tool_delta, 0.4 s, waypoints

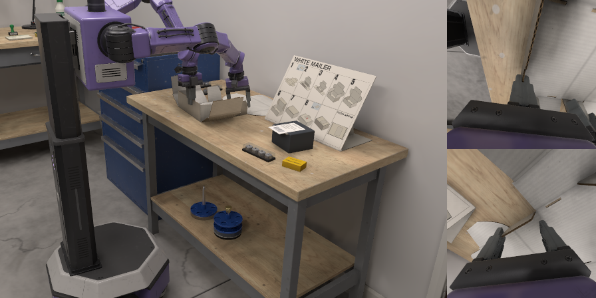R 83 621 1904, 13 99 7, -99 13 -6, 73. L -126 603 1881, 6 99 -9, 87 -1 48, 3. Base. Camera 670, 1 40 92, 100 -2 0

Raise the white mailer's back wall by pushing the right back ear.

R507517479499500500499 L502501511501500500497 B500500501
